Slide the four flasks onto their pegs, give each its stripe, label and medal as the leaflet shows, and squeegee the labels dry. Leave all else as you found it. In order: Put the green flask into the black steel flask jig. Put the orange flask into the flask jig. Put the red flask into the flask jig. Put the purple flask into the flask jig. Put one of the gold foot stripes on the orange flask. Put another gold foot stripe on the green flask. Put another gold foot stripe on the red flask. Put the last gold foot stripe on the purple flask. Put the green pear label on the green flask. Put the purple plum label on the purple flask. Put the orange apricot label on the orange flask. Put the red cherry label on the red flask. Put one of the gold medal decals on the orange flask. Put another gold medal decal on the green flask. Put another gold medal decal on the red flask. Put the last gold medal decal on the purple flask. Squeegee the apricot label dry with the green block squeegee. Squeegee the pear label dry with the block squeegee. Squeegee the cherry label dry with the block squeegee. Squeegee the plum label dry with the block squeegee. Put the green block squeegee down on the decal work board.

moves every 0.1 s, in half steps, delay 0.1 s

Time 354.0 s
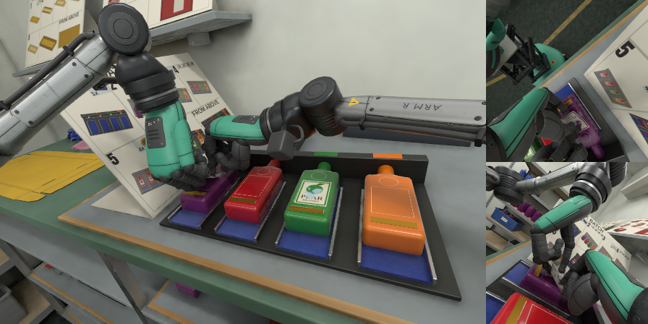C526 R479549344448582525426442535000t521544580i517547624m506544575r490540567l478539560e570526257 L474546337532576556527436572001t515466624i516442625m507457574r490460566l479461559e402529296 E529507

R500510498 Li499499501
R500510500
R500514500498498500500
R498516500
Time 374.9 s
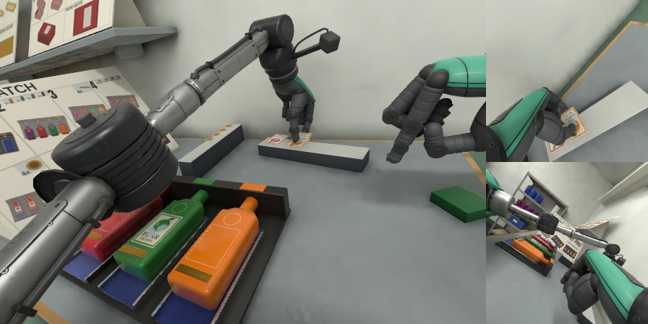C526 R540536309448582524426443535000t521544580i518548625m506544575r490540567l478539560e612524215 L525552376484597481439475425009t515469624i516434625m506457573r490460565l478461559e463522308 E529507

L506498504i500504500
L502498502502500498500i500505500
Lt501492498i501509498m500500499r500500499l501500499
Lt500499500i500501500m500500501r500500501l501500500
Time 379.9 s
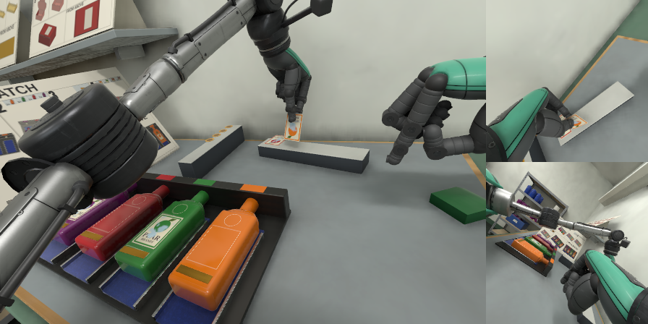C526 R540536310448582524426443535000t521544580i518548625m506544575r490540567l478539560e612524215 L522538371483597484434477428000t515459624i517447625m506456566r490459559l478460554e459517307 E529507

L491484480506530502500
L491484478506534504500
L491486476506536506500
L491488476506534506500e478494499
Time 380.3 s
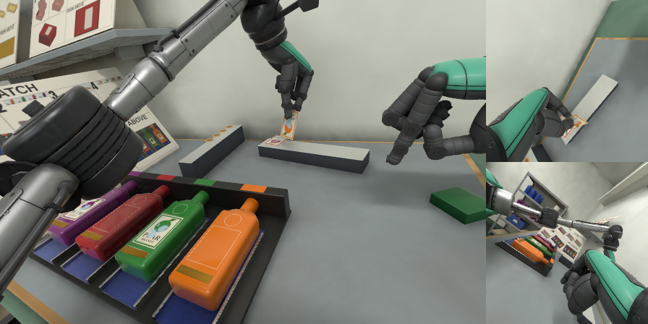C526 R540536310448582524426443535000t521544580i518548625m506544575r490540567l478539560e612524215 L520534367478597493420478444000t515459624i517447625m506456566r490459559l478460554e454517308 E529507

L491490476508534506500
L491490476508534508500
L491496478507534510500t502494498m500499500r499499499l500500499
L491496480507534510500
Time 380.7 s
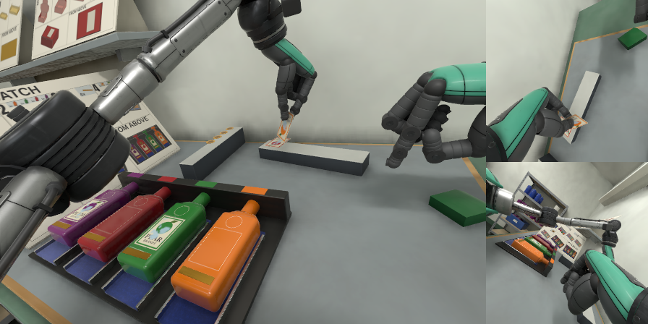C526 R541537310448582524426443535000t521544580i518548625m506544575r490540567l478539560e612525215 L518533363472596506409475466000t515459624i517447625m506456566r490459559l478460554e450517309 E529507

L489496477508534510500
L487496475508532510500
L489496475509532512500
L491498476509532512500
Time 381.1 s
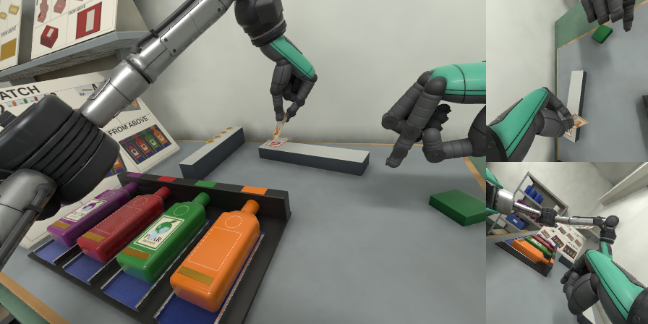C526 R541537310448582524426443535000t521544580i518548625m506544575r490540567l478539560e612524215 L515533359468592520406470487000t515459624i517447625m506456566r490458559l478460553e446517309 E529507

Re500500502 L491498476507532512500e484494497
L489498475507532514500
L489498477509532514500
L489496475509532514500
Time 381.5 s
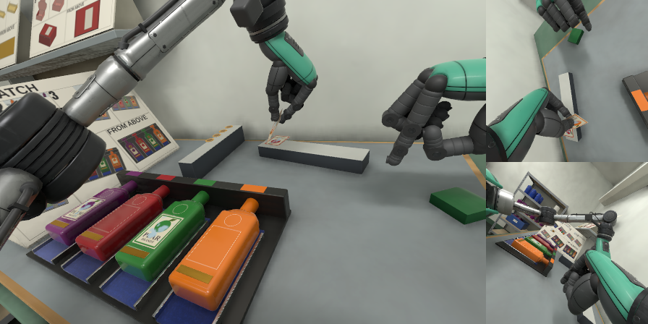C526 R540536310448582524426443535000t521544580i518548625m506544575r490540567l478539560e612524215 L513531354465587535408460508000t515459624i517447625m506456566r490458559l478460553e442516308 E529507

L489498475507532514500
L489500477507532514500
L489502479507532514500
L489504477507532514500
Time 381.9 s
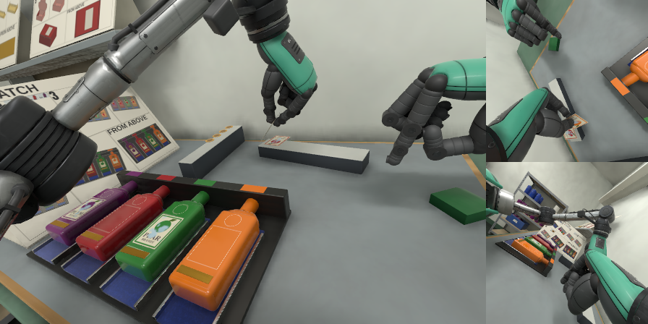C526 R540536310448582524426443535000t521544580i518548625m506544575r490540567l478539560e612524215 L510531350467580550417450526000t515459624i517447625m506456566r490458559l478460553e439517308 E529507

L489504475507532514500
L489502477507530514500e484496495
L489502477507532514500
L487502475507532514500
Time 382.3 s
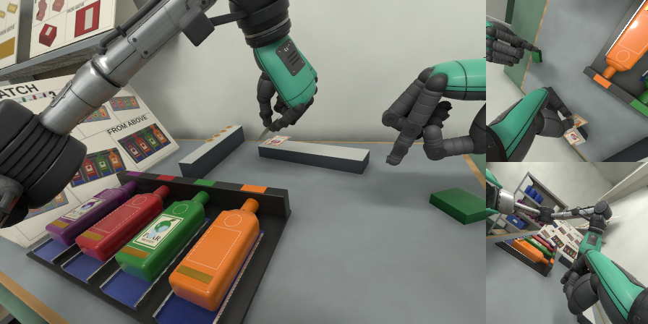C526 R540536310448582524426443535000t521544580i518548625m506544575r490540567l478539560e612524215 L508532345472573562432440541000t515459624i517447625m506456566r490458559l478460553e436517308 E529507

L487502475505532514500
L487500477503532514500
L487502477503534514500
L485504477503534512500
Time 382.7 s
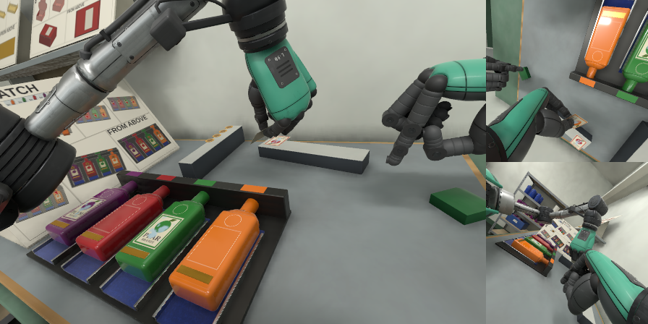C526 R540536310448582524426443535000t521544580i518548625m506544575r490540567l478539560e612524215 L505532341482568572450431553000t515459624i517447625m506456566r490458559l478460553e432517307 E529507

L485502477504532510500
R498500500 L485502477502534510500
R490498506 L485502479500534510500e482498493
R481498511 L487502481498534510500
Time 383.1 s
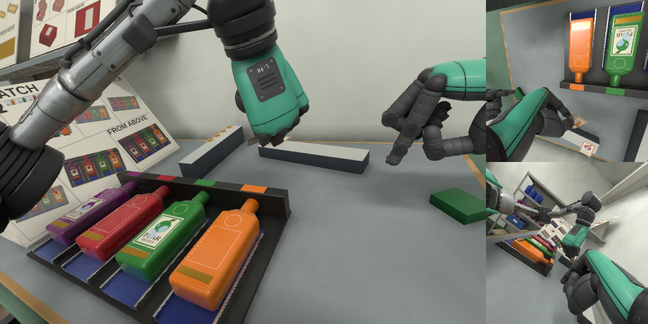C526 R540536310448582524426443535000t521544580i518548625m506544575r490540567l478539560e612524215 L502533336496565576471426561000t515459624i517447625m506456566r490458559l478460553e428519307 E529507

R471496519 L485500481496534510500
R461494524500502500500 L485500481496534508500e480496491
R451496528 L485500481494534508500e479492489
R446498529 L485500481492534508500e482496491
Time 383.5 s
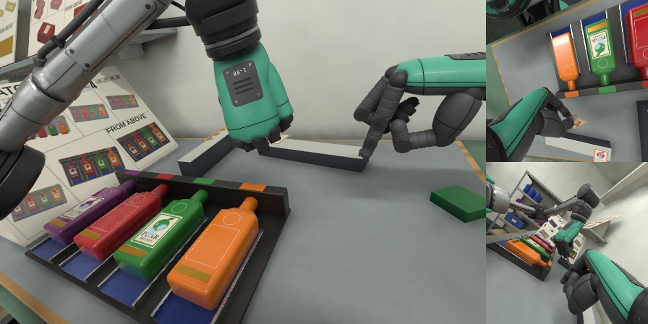C526 R533535314448582524426443535000t521544580i518548625m506544575r490540567l478539560e609522220 L500533332512567574493427567000t515459624i517447625m506456566r490458559l478460553e423518305 E529507

R444498531502502500500 L489502483492532506500e488502495
R446498531 L491502488492528506500
R448494529 L491498488494524504500
R451496528500502500500 L493498488494520504500e490496494
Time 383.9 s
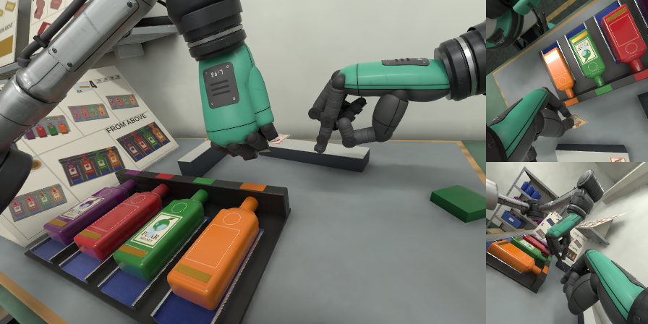C526 R521535322448582525426443536000t521544580i518548625m506544575r490540567l478539560e603520229 L498533328525571566513431571000t515459624i517447625m506456566r490458559l478460553e420518303 E529507

R457496526 L493498490496516504500e490490492
R463498522 L494500494496512502500e492492494
R471496517502502500500 L498498496498508502500
R477500513
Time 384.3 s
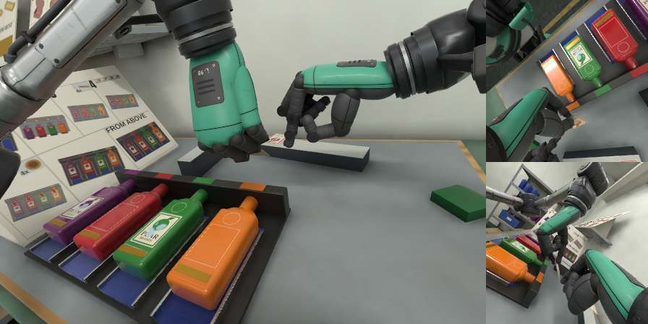C526 R513534328449582525426443536000t521544580i518548625m506544575r490540567l478539560e597518236 L496533326531574560522433571000t515459624i517447625m506456566r490458559l478460553e418517302 E529507

L500500498500500500500
L500500500
R500498500
hold
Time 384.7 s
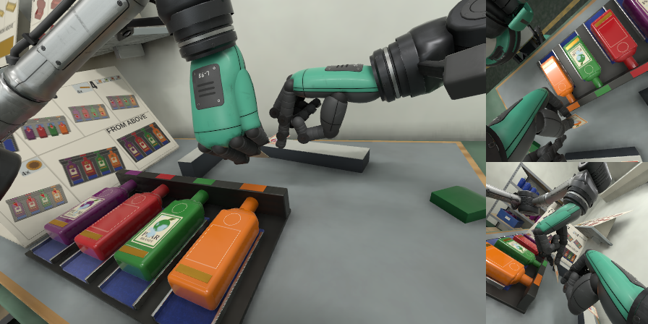C526 R511534329449582525427443537000t521544580i518548625m506544575r490540567l478539560e595518238 L496533326531574560522433571000t515459624i517447625m506456566r490458559l478460553e418517302 E529507

B499500500
B491500500
B476500500
R496496492500500500500 B461500500
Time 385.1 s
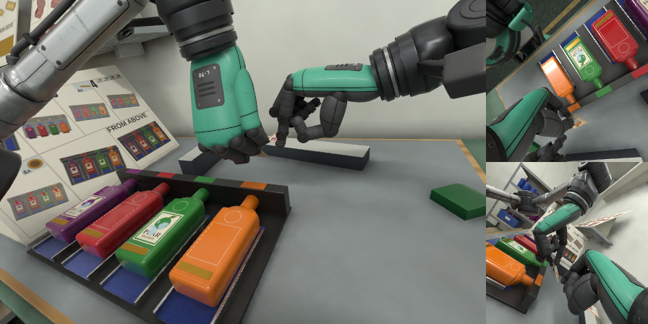C526 R511535329448582525427443537000t521544580i518548625m506544575r490540567l478539560e595517238 L496534326530574560523434571000t515459624i517447625m506456566r490458559l478460553e418516302 E529507

B452499500
B449499500
B452500500
B461500500
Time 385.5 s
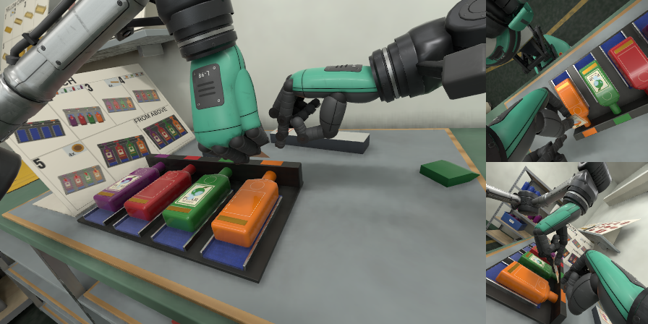C526 R511534330449582526427443537000t521544580i518548625m506544575r490540567l478539560e596518242 L496533326531574560522433571000t515459624i517447625m506456566r490458559l478460553e420517305 E529507

B476500500
hold
hold
R504504506
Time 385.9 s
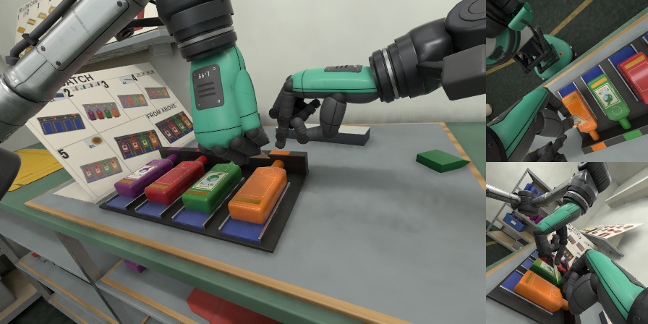C526 R511534330449582526427443537000t521544580i518548625m506544575r490540567l478539560e595518239 L496533326531574560522433571000t515459624i517447625m506456566r490458559l478460553e419517303 E529507

hold
hold
hold
hold
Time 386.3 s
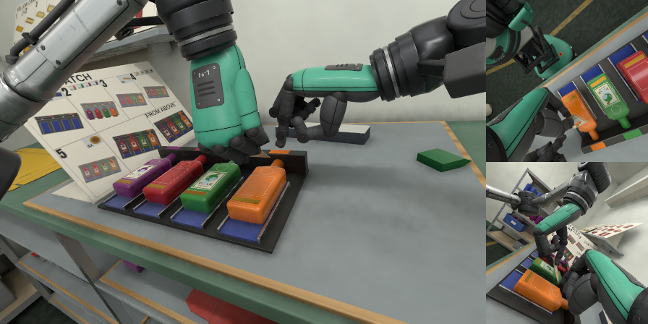C526 R511534329449582525427443537000t521544580i518548625m506544575r490540567l478539560e595518239 L496533326531574560522433571000t515459624i517447625m506456566r490458559l478460553e419517303 E529507

hold
hold
hold
L500504500
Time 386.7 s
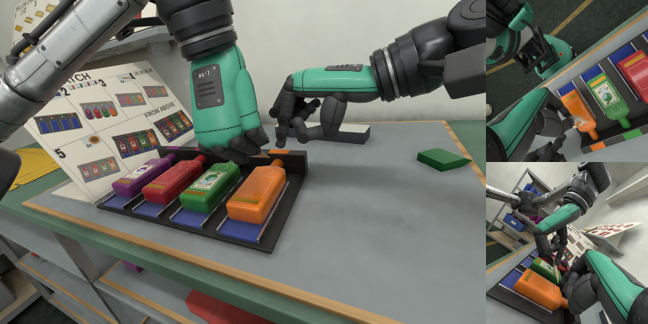C526 R511534329449582525427443537000t521544580i518548625m506544575r490540567l478539560e595518239 L496533326531574560522433571000t515459624i517447625m506456566r490458559l478460553e418517302 E529507

R500500500 L500510500
R500506500 L500514500500502500500
R498510498 L502514500
R498514498 L502514502498502500500
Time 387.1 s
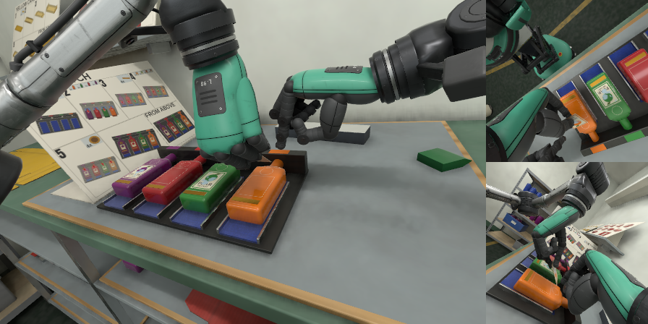C526 R511535329449582525427443537000t521544580i518548625m506544575r490540567l478539560e595518239 L497536326531574560523433571000t515459624i517447625m506456566r490458559l478460553e418518302 E529507

R498514500 L500514502
R500516500 L500514502
R498518500 L500514500500502500500
R496520500 L502514498498502500500
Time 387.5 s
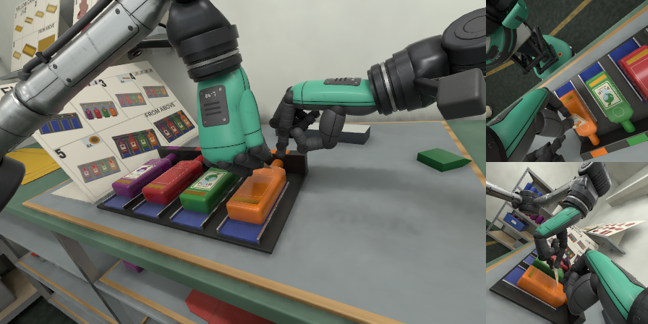C526 R510539329449582525427443537000t521544580i518548625m506544575r490540567l478539560e596520239 L497539327532574559524434571000t515459624i517447625m506456566r490458559l478460553e417519303 E529507

R494518500 L502514498
R492516502 L500514498498500502500
R488514501 L498514496498500502500
R486512503 L498512494498500502500
